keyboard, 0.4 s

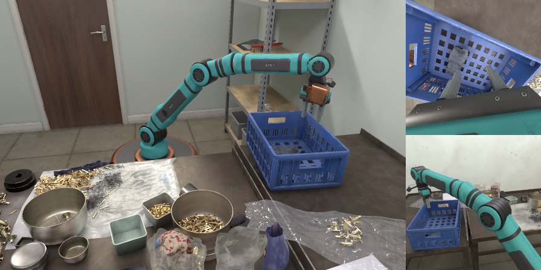R 460 521 1135, 0 100 0, 66 0 -75, 58. Camera 1511, 0 47 88, 100 -1 0

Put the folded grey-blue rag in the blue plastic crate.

> a1 f8 s4 e6 x40
